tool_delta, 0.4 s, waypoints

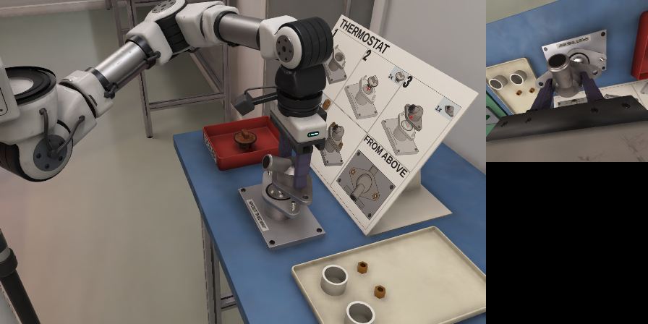R 86 444 593, 0 100 0, -33 0 95, 52. Camera 568, 0 58 81, 100 0 0

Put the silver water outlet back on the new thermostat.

R506523506500500500490
